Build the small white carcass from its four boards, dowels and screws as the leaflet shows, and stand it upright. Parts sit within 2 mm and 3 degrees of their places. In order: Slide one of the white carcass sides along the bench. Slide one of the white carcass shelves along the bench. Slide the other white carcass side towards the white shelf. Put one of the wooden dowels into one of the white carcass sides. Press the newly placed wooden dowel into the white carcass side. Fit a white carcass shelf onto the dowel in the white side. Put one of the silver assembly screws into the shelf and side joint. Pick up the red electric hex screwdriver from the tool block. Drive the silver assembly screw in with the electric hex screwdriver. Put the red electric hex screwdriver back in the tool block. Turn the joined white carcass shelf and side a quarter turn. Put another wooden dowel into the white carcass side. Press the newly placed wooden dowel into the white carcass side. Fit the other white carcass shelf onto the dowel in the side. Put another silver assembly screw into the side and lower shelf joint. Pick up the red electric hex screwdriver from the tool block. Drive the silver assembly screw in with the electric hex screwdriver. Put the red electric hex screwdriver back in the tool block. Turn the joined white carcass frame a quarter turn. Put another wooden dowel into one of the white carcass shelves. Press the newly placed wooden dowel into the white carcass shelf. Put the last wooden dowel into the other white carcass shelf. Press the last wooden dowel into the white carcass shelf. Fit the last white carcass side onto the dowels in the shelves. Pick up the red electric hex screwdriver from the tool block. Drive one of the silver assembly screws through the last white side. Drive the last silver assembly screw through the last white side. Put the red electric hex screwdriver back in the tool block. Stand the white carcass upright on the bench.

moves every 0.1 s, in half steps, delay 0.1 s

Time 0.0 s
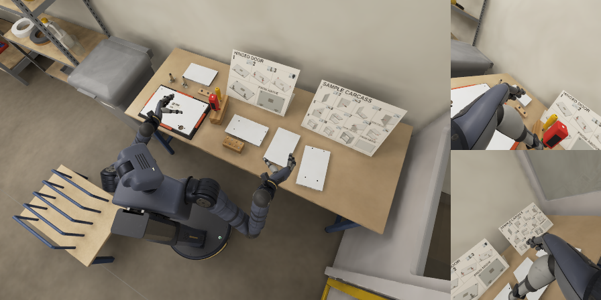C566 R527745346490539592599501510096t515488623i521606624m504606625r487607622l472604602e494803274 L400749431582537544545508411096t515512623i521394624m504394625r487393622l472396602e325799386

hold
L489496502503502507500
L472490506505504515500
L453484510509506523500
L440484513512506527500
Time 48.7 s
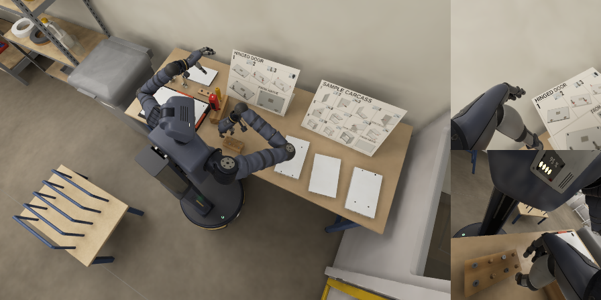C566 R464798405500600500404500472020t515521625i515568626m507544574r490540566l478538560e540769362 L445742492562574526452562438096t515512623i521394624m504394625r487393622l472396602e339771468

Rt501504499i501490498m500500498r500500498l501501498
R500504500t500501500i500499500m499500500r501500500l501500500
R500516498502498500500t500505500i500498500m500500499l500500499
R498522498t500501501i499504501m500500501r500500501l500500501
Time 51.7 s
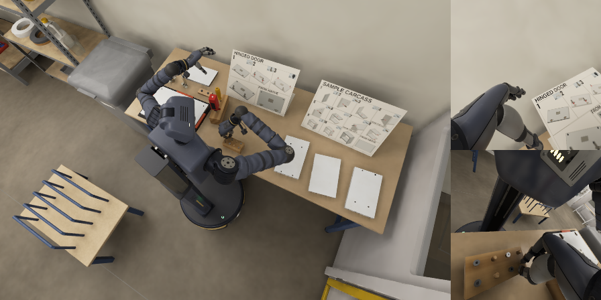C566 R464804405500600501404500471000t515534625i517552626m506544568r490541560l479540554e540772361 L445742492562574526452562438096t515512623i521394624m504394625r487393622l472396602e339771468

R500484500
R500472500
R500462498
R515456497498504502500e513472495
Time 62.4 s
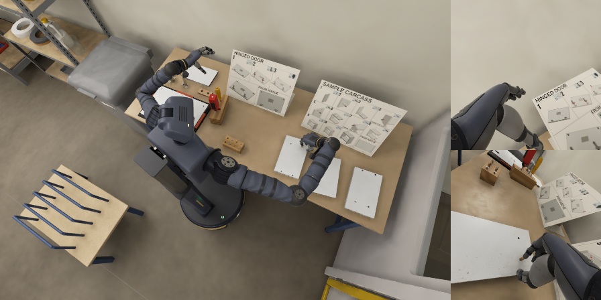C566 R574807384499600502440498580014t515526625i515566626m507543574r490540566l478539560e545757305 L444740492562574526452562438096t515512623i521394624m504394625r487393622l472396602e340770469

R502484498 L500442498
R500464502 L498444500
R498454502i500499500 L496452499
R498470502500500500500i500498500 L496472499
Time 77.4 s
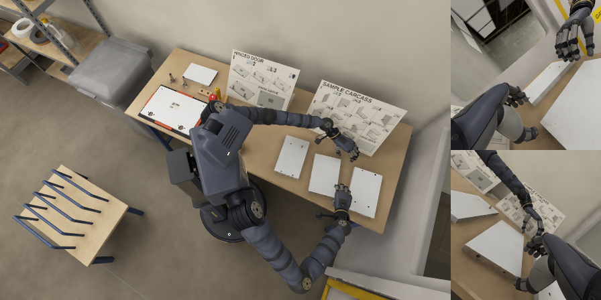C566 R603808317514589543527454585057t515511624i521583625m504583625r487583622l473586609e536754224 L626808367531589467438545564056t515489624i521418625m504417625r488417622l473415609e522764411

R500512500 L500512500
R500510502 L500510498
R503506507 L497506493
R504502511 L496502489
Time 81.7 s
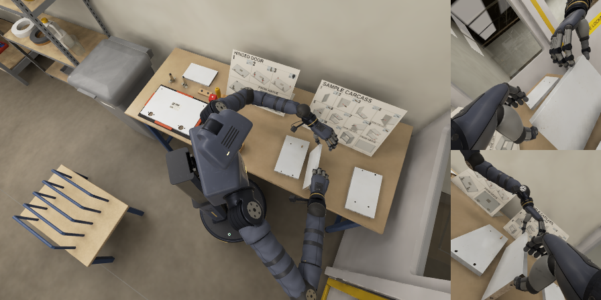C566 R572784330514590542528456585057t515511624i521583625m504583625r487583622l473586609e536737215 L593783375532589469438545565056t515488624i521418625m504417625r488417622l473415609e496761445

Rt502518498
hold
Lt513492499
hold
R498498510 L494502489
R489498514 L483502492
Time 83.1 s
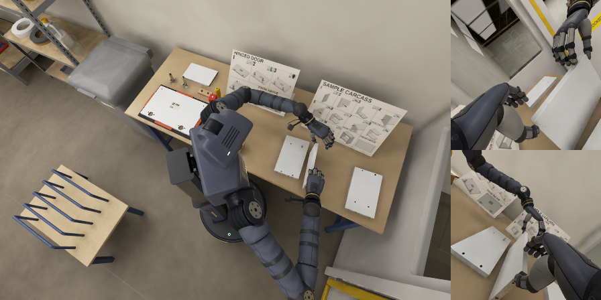C566 R567784330514589542528455585052t516516624i521583625m504583625r487583622l473586609e534738214 L589783377532589468438545564055t519487625i521418625m504417625r488417622l473415609e492761448

R495496493t501508499 L501500506t506495499
R494498489t500506499 L504500511t504497500
R493498486t500503500 L505498515t501499500
R496498489t499499500 L503498513t498501500
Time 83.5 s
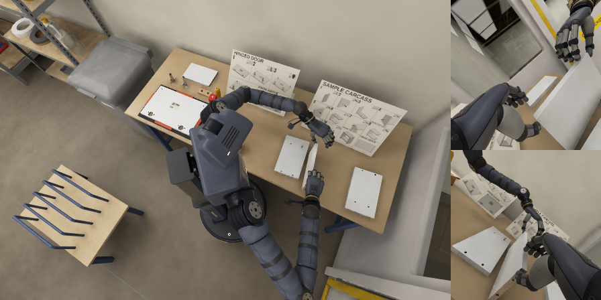C566 R566784328514589543527455585046t516522623i521583625m504583625r487583622l473586609e532736212 L590784379532589467438545564051t525484624i521418625m504417625r488417622l473415609e492761448

R499500496t499491501 Lt492505500
Rt499489501 Lt492505500
Lt494504500
Lt497502500
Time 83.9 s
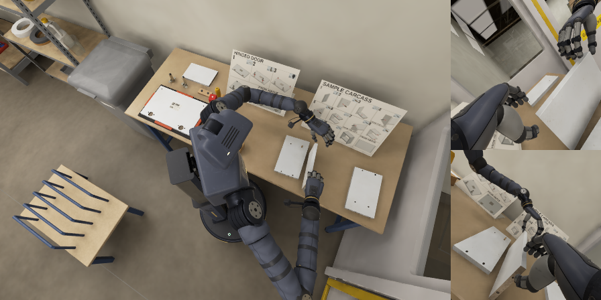C566 R566784327514589543527455585054t515514625i521583625m504583625r487583622l473586609e531735211 L590783380532589468438545564055t517488624i521418625m504417625r488417622l473415609e492761448

Rt500498500
hold
hold
R498492498 L502490502
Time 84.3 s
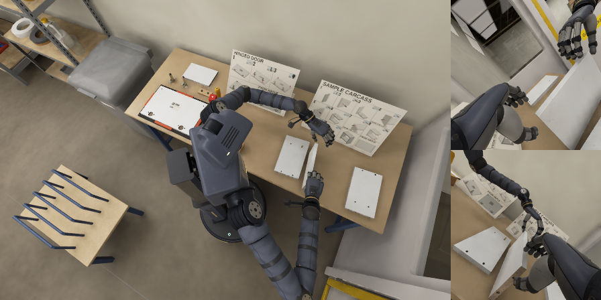C566 R566784327514589543527455585057t515511625i521583625m504583625r487583622l473586609e531735211 L590783380532589468438545564056t515489624i521418625m504417625r488417622l473415609e492761448

R499484496 L501478504
R499480496 L501466506
R497478495 L501460506502500502500t500497500i500503500m500504500r500503500l500503500e510476512
R497470493 L498460500504496509500t500490500i500505500m500503500
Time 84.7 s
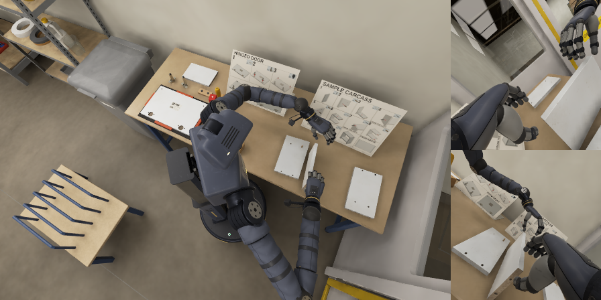C566 R566780327514589543527455585057t515511625i521583625m504583625r487583622l473586609e531733210 L591778381532589468438545564056t515489624i521418625m504417625r488417622l473415609e492759449

R497466493 L492464488509490516500t500497500i500503500r500503500
R497478495 L488470471514484521500t500489499i500506500m500503500l500501500
L483476455517482524500t500503500i500499500m500501500
L479484438521484525500i500499500
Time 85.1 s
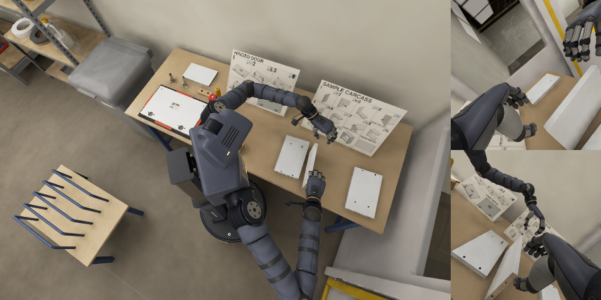C566 R565775325514589543527455585057t515511625i521583625m504583625r487583622l473586609e529730209 L588771377522595477427531561042t515480624i521424626m504421625r488420622l473418609e498753450

L474494425522484523500
L467508415522482521500t500502500i500499500
L463522416520482519500
R500500500 L468532433513480515500
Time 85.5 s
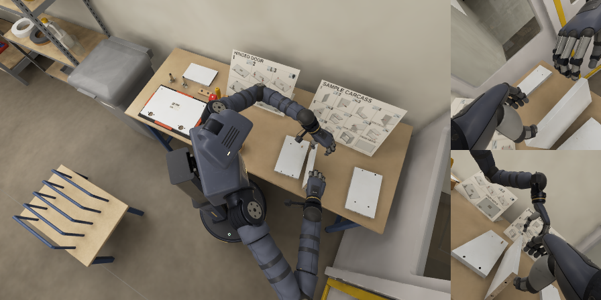C566 R565775325514589543527455585057t515511625i521583625m504583625r487583622l473586609e529730209 L581771361507600495416508553049t515485624i521421626m504421625r488420622l473418609e512750441

L473536453506480510500
L485524476503488505500
L493508494
hold
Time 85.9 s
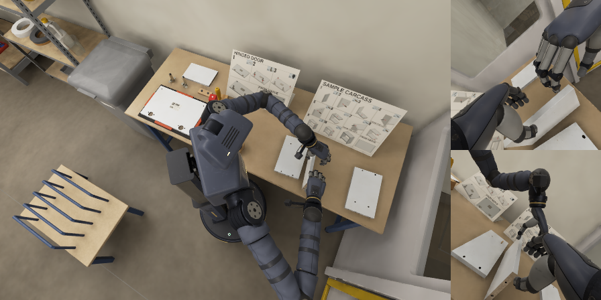C566 R566775325514589543527455585057t515511625i521583625m504583625r487583622l473586609e530730209 L577777353501600500410500544049t515485624i521421626m504421625r488420622l473418609e518753432

hold
L496526499
L492552500
L494562501
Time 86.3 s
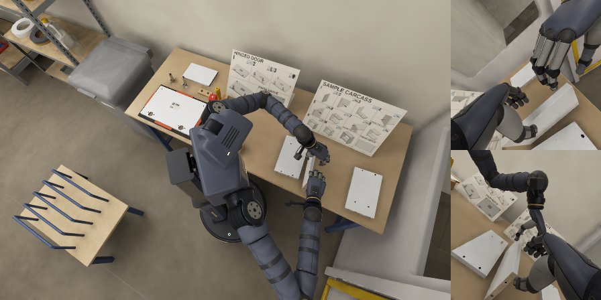C566 R566775325514589543527454585057t515511625i521583625m504583625r487583622l473586609e530730209 L576781353500600500410500544049t515485624i521421626m504421625r488420622l473418609e517754432

L498558502
L500554500
L500546500
L500536500e491508502
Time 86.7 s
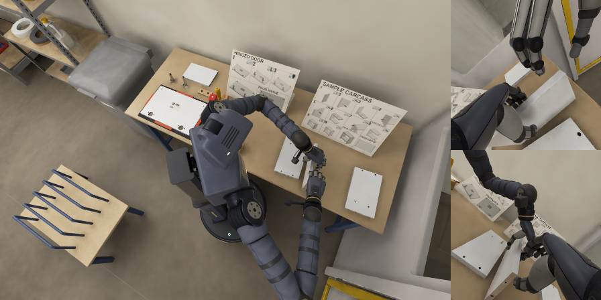C566 R565775325514589543527455585057t515511625i521583625m504583625r487583622l473586609e530730209 L575794353500600500410500544049t515485624i521421626m504421625r488420622l473418609e513760432

L500530500
L500516500
L498506500
hold
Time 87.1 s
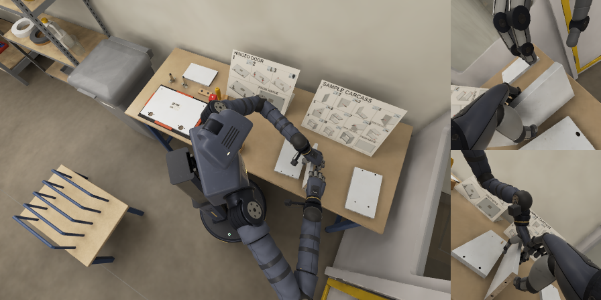C566 R566775325514589543527455585057t515511625i521583625m504583625r487583622l473586609e530730209 L575799353500600500410500544049t515485624i521421626m504421625r488420622l473418609e511762432

hold
Lt500496500i500504500m500504500r500504500l500505500
Lt500495500i500505500m500505500r500505500l500506500
Lt500495500i500505500m500505500r500505500l500506500
Lt500496500i500506500m500505500r500505500l500505500
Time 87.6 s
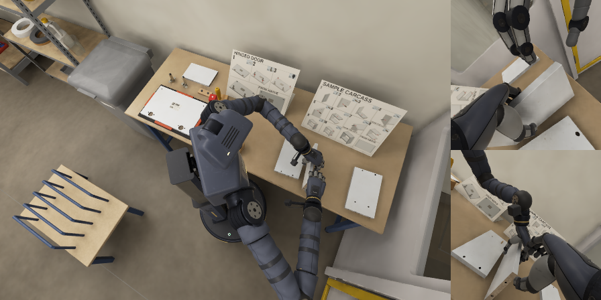C566 R565775325514589543527455585057t515511625i521583625m504583625r487583622l473586609e530730209 L575799353500600500410500544042t515482624i521425626m504425625r488424622l473423609e511762432

Lt500496500i500506500m500505500r500505500l500505500
Lt500496500i500506500m500505500r500505500l500505500
Lt500496500i500506500m500505500r500505500l500505500
Lt500496500i500506500m500505500r500505500l500505500
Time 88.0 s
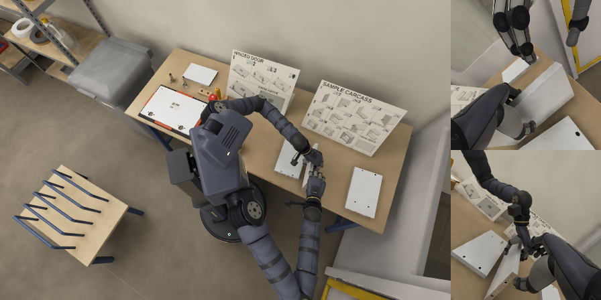C566 R565775325514589543527455585057t515511625i521583625m504583625r487583622l473586609e530730209 L575799353500600500410500544030t515477624i521432626m504431625r488431622l473430609e511762432

Lt500496500i500506500m500505500r500505500l500505500
Lt500495500i500506500m500505500r500505500l500505500
Lt500495500i500506500m500505500r500505500l500505500
Lt499495500i500501500m500505500r500505500l500505500
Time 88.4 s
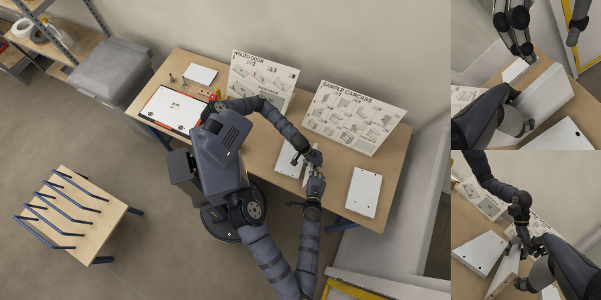C566 R566775325514589543527455585057t515511625i521583625m504583625r487583622l473586609e530730209 L575799353501600500410500544018t516472625i521439626m504437625r488437622l472436609e511762432

Lt499498500m500505500r500505500l500505500
Lt500501500m500505500r500505500l500505500
Lt500498500i500503500m499500500r500506500l500505500
Lt502479493i499512496m500504498
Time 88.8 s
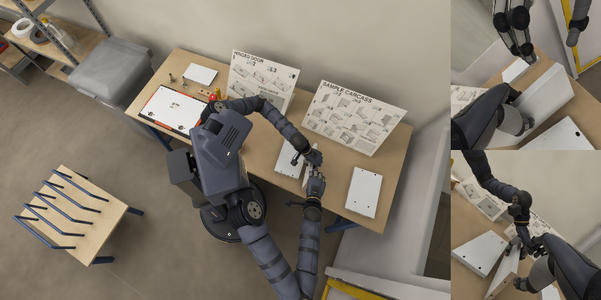C566 R565775325514589543527455585057t515511625i521583625m504583625r487583622l473586609e530730209 L575799353501600500410500544015t515471625i521439626m504443626r488443622l472443609e511762432

Lt504461482i499521491m501508495
Lt507452471i499527486m501513493r501508496
Lt506454472r501509496
Li498528486m501514494l500501500
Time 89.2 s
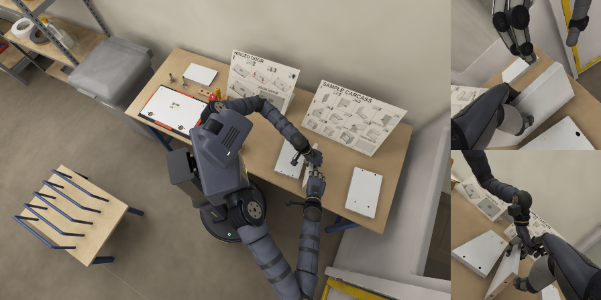C566 R566775325514589543527455585057t515511625i521583625m504583625r487583622l473586609e530730209 L575799353501600500410500544009t516466624i521441626m504443625r487445622l472445609e511762432

Lm501514493
Li499529485
hold
L500498500
L500490500
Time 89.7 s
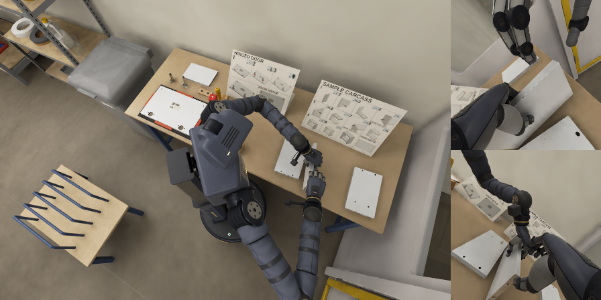C566 R566775325514589543527455585057t515511625i521583625m504583625r487583622l473586609e530730209 L575799353501600500410500544009t517466624i521441626m504443625r487446622l472446609e511762432

L500480500
L500472500
L500466498t503455473i498530485
L498456498502500500500
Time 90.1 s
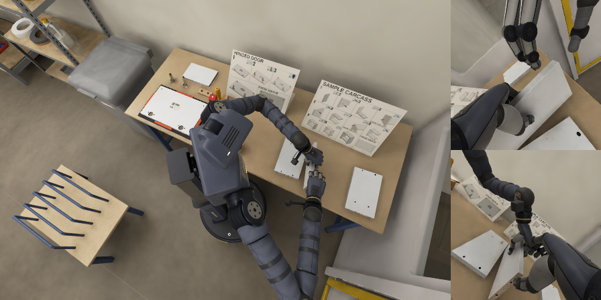C566 R566775325514589543527455585057t515511625i521583625m504583625r487583622l473586609e530730209 L575795353500600500410500544009t517466624i521440626m504443625r487447622l472446609e512761432

L497446497
L498442500
L502446502
L502464500498500500500
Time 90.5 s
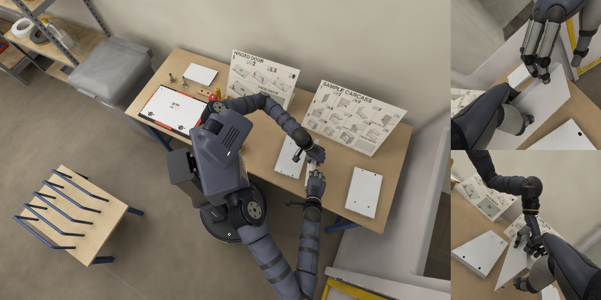C566 R566775325514589544527454585057t515511625i521583625m504583625r487583622l473586609e530730209 L575784353500600501410500544009t517466624i521440626m504444625r487447621l472446609e515756432

hold
hold
Rm500501502
hold
Rm500502502 Lt502455473m501512494 B500500495
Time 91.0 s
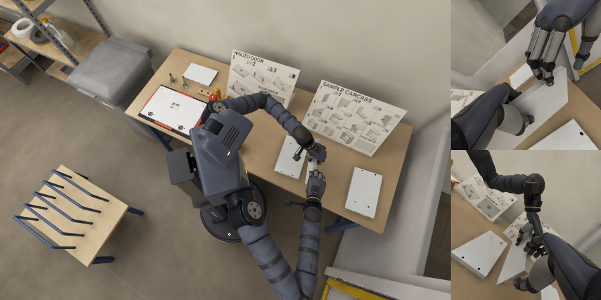C566 R566774325514589544527454584057t515511625i521583625m504582625r487583622l473586609e529729209 L575782353500600502410500544009t517466624i521441626m504444624r487447621l472446609e517755432

B500500486
B500500475
R498506498m500503501 L499490494496502501500 B500500465
B500500456
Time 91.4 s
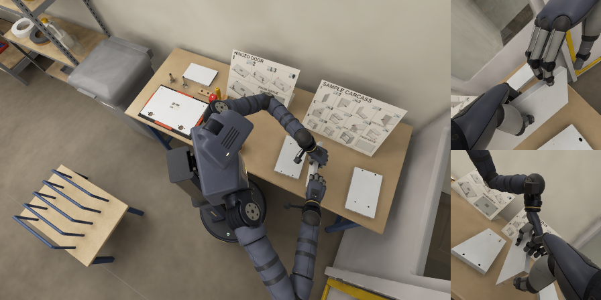C566 R565774320517589543532454583057t515511625i521583625m504582625r487583622l473586609e524729206 L577782347500600502413500549009t517466624i521441626m504444624r487447621l472446609e521755430

L499490494 B500500449
R498504500m500504501 B500500442
B500500435
L497492493 B500500429
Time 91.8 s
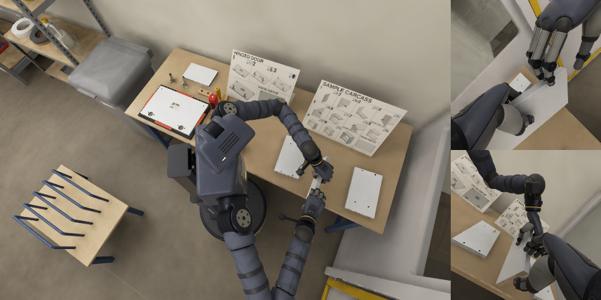C566 R562774302523589540545454577057t515511625i521583625m504582625r487583622l473586609e505729197 L578782327500600501422499563009t517466624i521441626m504444624r487447621l472446609e535755419

B500500425
R498506500 Lt501455473i498530484 B500500423
B500500421
B500500421
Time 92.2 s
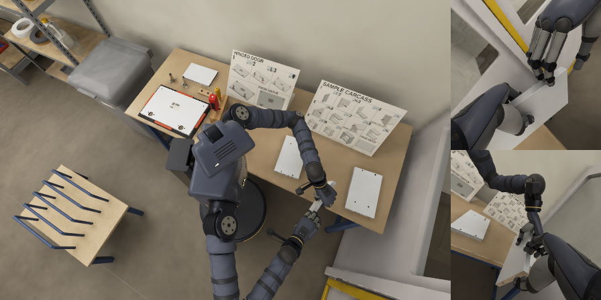C566 R553774278532589533561454564058t515511625i521583625m504584625r487583622l473586609e473729190 L574782299500600501439499579009t516466624i521441626m504444624r487447621l472446609e554755399

B500500422
B500500424
Rm500501502 B500500428
B500500433
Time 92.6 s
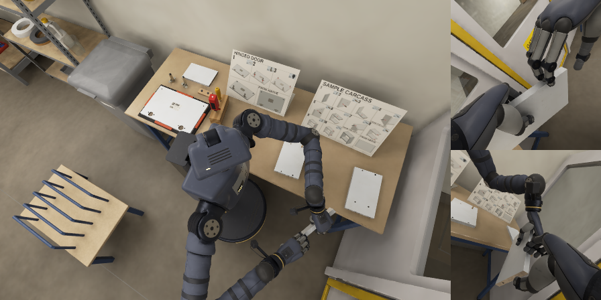C566 R538774257539589525575454548058t515511625i521583625m504584625r487583622l473586609e440729190 L564782272501600501459499591009t516466624i521441626m504444624r487447621l472446609e567755374

B500500439
R502504502 B500500446
L498492500 B500500454
Rm499502500 B500500463
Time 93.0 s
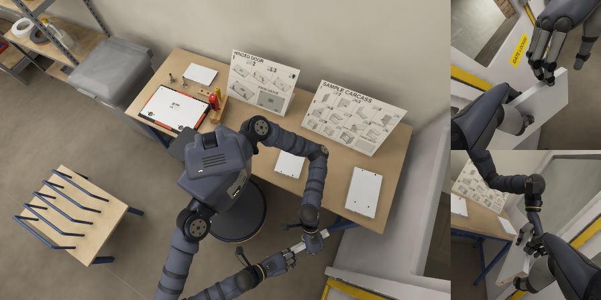C566 R524774244543589517582454534057t515511625i521583625m504583626r487583622l473586609e414729196 L552782254501600501476499597009t516466624i521441626m504444624r487447621l472446609e574755352

R502506502 Lt500455474m501512495 B500500472
B500500482
Rm500501501 L498492502 B500500492
R503506503 B506500498
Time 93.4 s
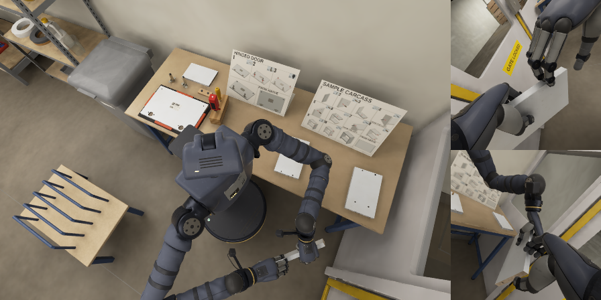C566 R517774239544589514584454527058t515511625i521583625m504584625r487583622l473586609e402729200 L546781247501600501484499599009t516466624i521441626m505444625r487447621l472446609e575755341

B518500501
Rm500501501 L501496496 B533500501
B545500501
B554500500
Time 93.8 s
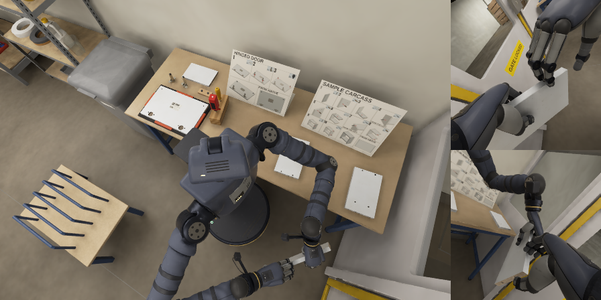C566 R525774234544588514584453527057t515511625i521583625m504583625r487583622l473586609e408729196 L553781242501600500483500599009t516466624i521441626m505444625r487447621l472446609e582755337

L501496496 B558500500
B557500500
Rm500502501 B552500501
B544500501
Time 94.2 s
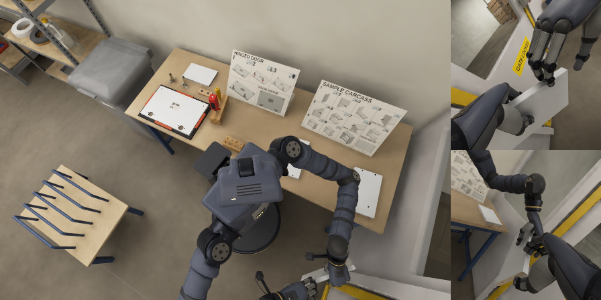C566 R545775217544589514584454527057t515511625i521583625m504583625r487583622l473586609e427730180 L574782226501600501483499599009t516466624i521441626m505444625r487447621l472446609e601755321

B532500500
Rm499502501 L493490503498500502500 B517500500
B505500502
R492500507 B500500507
